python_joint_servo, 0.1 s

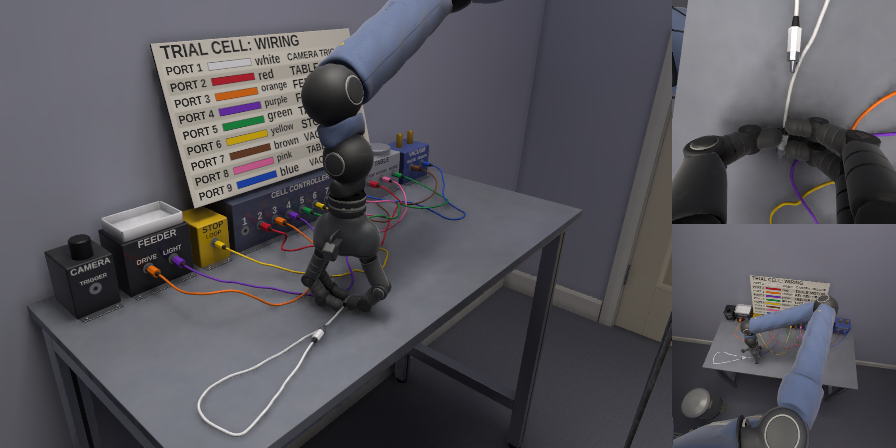R joints 82 39 -111 117 -70 -18 169, 589 -172 3, 1 -1 -100, 100 -5 1, 2, tips 0 -14 158, 15 10 160, -15 12 159. Torso joints 792. Camera 329 552 505, 33 -85 -41, -93 -36 0
arm.servo_j([1.429, 0.672, -1.945, 2.035, -1.214, -0.315, 2.956])
arm.gripper.move(0.002)
arm.move_thumb(0.000, -0.014, 0.158)
arm.move_index(0.015, 0.010, 0.160)
arm.move_middle(-0.015, 0.012, 0.159)
torso.move(0.792)

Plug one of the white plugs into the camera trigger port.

arm.servo_j([1.433, 0.674, -1.942, 2.041, -1.218, -0.312, 2.959])
arm.gripper.move(0.000)
arm.move_thumb(0.000, 0.002, 0.148)
arm.move_index(0.015, -0.002, 0.152)
arm.move_middle(-0.015, -0.002, 0.152)
